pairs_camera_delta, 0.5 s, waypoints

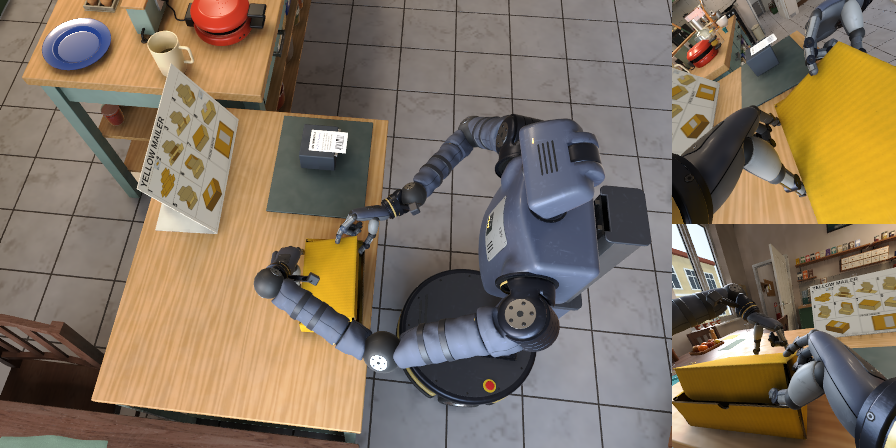R 41 57 1451, -43 89 15, -89 -39 -25, 36, tips 13 14 124, 15 85 126, 7 44 75, -10 41 66, -22 39 60. L -99 129 1462, 20 43 88, -6 90 -42, 71, tips 15 12 123, 15 -104 124, 6 -44 74, -10 -41 66, -21 -39 59. Base. Camera 2304, -3 -43 -90

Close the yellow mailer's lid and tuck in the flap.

R: position x=+3 y=-1 z=+0 rotation rx=+2.9 ry=+3.4 rz=-5.5 grip=-16 thumb thumb_x=+2 thumb_y=+3 thumb_z=+0 index index_x=+0 index_y=-11 index_z=-1 middle middle_x=+0 middle_y=+0 middle_z=+0 ring ring_x=+0 ring_y=+0 ring_z=+0 little little_x=+0 little_y=+0 little_z=+0 | L: position x=+0 y=+0 z=+0 grip=+1 thumb thumb_x=+0 thumb_y=-1 thumb_z=+0 index index_x=+0 index_y=-4 index_z=-2 middle middle_x=+0 middle_y=+0 middle_z=+0 ring ring_x=+0 ring_y=+0 ring_z=+0 little little_x=-1 little_y=+0 little_z=+0 | base forward=+0 left=+0 turn_left=+0.0
